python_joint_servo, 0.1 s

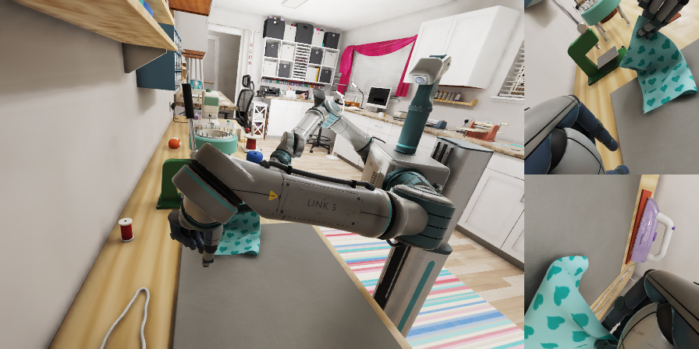R joints 124 -2 68 85 -69 -17 -51, 517 291 126, 78 37 -51, -50 85 -16, 0, tips 17 31 120, 22 44 118, 4 41 120, -8 28 64, -17 31 57. L joints 126 66 58 47 -10 -109 -36, 539 521 123, -1 0 -100, -61 79 0, 5, tips 15 -30 122, 15 -65 123, 6 -36 87, -8 -32 78, -18 -32 71. Torso joints 626. Camera 402 848 431, 13 -92 -37, -98 -19 11
right.servo_j([2.168, -0.033, 1.181, 1.485, -1.198, -0.302, -0.888])
right.gripper.move(0.000)
right.move_thumb(0.017, 0.031, 0.120)
right.move_index(0.022, 0.044, 0.118)
right.move_middle(0.004, 0.041, 0.120)
right.move_ring(-0.008, 0.028, 0.064)
right.move_little(-0.017, 0.031, 0.057)
left.servo_j([2.197, 1.153, 1.015, 0.818, -0.183, -1.900, -0.630])
left.gripper.move(0.005)
left.move_thumb(0.015, -0.030, 0.122)
left.move_index(0.015, -0.065, 0.123)
left.move_middle(0.006, -0.036, 0.087)
left.move_ring(-0.008, -0.032, 0.078)
left.move_little(-0.018, -0.032, 0.071)
torso.move(0.626)

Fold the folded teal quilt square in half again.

right.servo_j([2.125, -0.093, 1.231, 1.418, -1.174, -0.416, -1.015])
right.move_thumb(0.016, 0.038, 0.117)
right.move_index(0.021, 0.041, 0.116)
right.move_middle(0.005, 0.038, 0.118)
right.move_ring(-0.008, 0.028, 0.063)
right.move_little(-0.016, 0.031, 0.058)
left.servo_j([2.197, 1.152, 1.014, 0.817, -0.182, -1.900, -0.630])
left.move_middle(0.006, -0.037, 0.086)
left.move_little(-0.017, -0.033, 0.070)
